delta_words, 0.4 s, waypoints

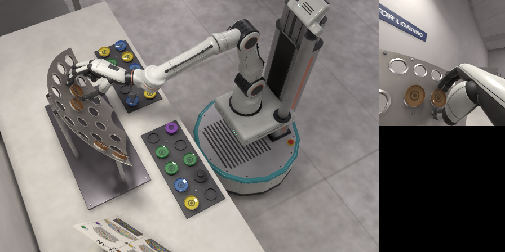R -421 1188 925, -80 56 -21, -59 -68 44, 57, tips 21 28 176, 34 106 179, 9 105 178, -14 58 84, -31 57 76. Base. Camera 2254, 0 84 54, 100 0 0

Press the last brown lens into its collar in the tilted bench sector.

R right 33 up 12 away 33 tipaway 1 tipright 5 open 8t500495500i500503499m500504500r500500507l500499507 B500500500
